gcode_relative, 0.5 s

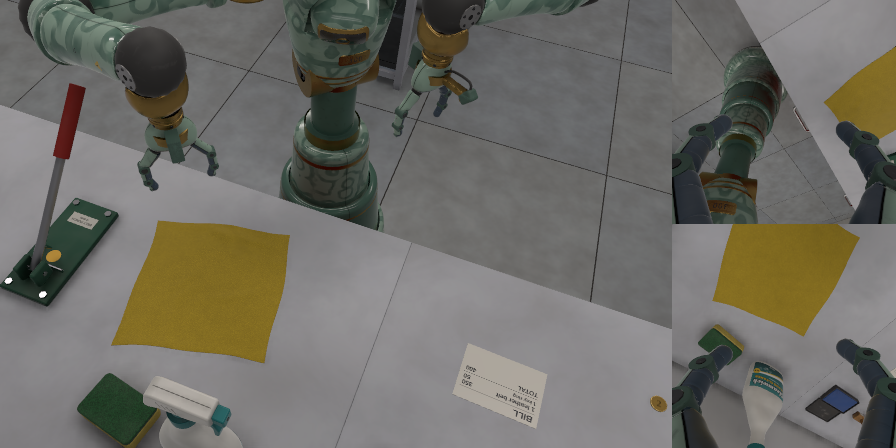R 318 -354 291, 0 0 -100, 5 100 0, 60, tips 0 -36 96, 0 35 97. L 350 -40 306, -1 -6 -100, 23 -97 5, 60, tips 0 36 97, 0 -35 97. Camera 804 -387 825, -53 27 -81, 40 91 4

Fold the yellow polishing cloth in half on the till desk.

T1 G91 G1 X17.7 Y4.3 Z-32.0 A0.0 B0.1 C-3.9 S31.2
T1 M100 (thumb) 0.0 8.8 0.2
T1 M100 (index) 0.0 -13.3 0.2
T2 G91 G1 X-11.5 Y-27.1 Z-35.1 A-4.5 B2.2 C19.1 S31.4
T2 M100 (thumb) 0.0 -9.7 0.0
T2 M100 (index) 0.0 12.1 -0.1
